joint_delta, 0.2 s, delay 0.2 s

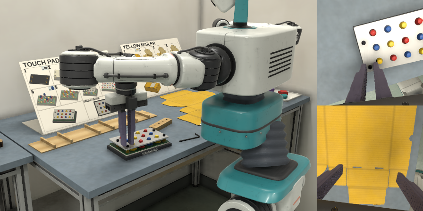R joints 104 82 -94 128 -82 97 -31, 332 -347 949, 0 0 -100, -97 23 0, 126. L joints 100 63 -106 134 89 -82 -128, 327 236 880, 0 1 -100, -32 -95 -1, 15. Torso joints 334. Base. Camera -446 1027 1354, 60 -74 -30, -78 -63 0

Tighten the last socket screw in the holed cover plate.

R501500501499501502500500 L500500503497505498973500 T499 B500500500
